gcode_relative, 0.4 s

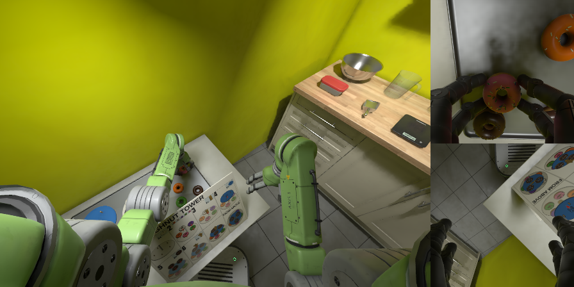R 349 -172 280, 0 0 -100, 0 100 0, 126, tips 18 -74 147, 18 74 147, -18 74 147, -18 -74 147. L 518 219 36, 0 0 -100, -67 74 0, 38, tips 19 26 146, 18 -28 146, -18 -27 146, -18 27 146. Base. Camera 105 6 884, 58 5 -81, 8 -100 0

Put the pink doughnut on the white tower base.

T2 G91 G1 X-15.1 Y3.4 Z32.6 A0.0 B0.0 C0.0 S34.3
